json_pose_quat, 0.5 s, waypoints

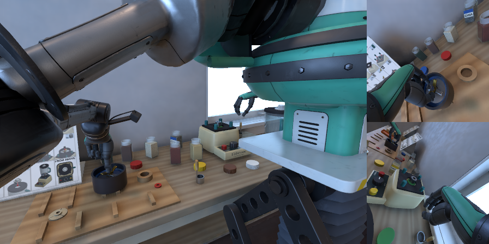R 539 -271 150, 12 24 -96, 42 87 26, 10, tips 15 35 124, 21 59 125, 4 60 125, -12 60 122, -27 62 109. L 364 401 78, 0 1 -100, -100 -2 0, 14, tips 15 -27 124, 15 -68 126, 6 -44 74, -10 -40 66, -21 -39 59. Base. Camera -214 372 343, 90 -36 -24, -38 -92 -3
{"right": {"position": [0.539, -0.271, 0.150], "rotation": [0.031, 0.223, 0.966, 0.130], "gripper": 0.010, "thumb": [0.015, 0.035, 0.124], "index": [0.021, 0.059, 0.125], "middle": [0.004, 0.060, 0.125], "ring": [-0.012, 0.060, 0.122], "little": [-0.027, 0.062, 0.109]}, "left": {"position": [0.364, 0.401, 0.078], "rotation": [0.004, -0.716, 0.698, 0.005], "gripper": 0.014, "thumb": [0.015, -0.027, 0.124], "index": [0.015, -0.068, 0.126], "middle": [0.006, -0.044, 0.074], "ring": [-0.010, -0.040, 0.066], "little": [-0.021, -0.039, 0.059]}, "base": [0.000, 0.000, 0.000]}

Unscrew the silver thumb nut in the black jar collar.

{"right": {"middle": [0.004, 0.059, 0.125], "little": [-0.027, 0.061, 0.109]}, "left": {"position": [0.365, 0.402, 0.080], "rotation": [0.004, -0.545, 0.839, 0.003], "thumb": [0.015, -0.026, 0.124], "index": [0.015, -0.067, 0.126]}}
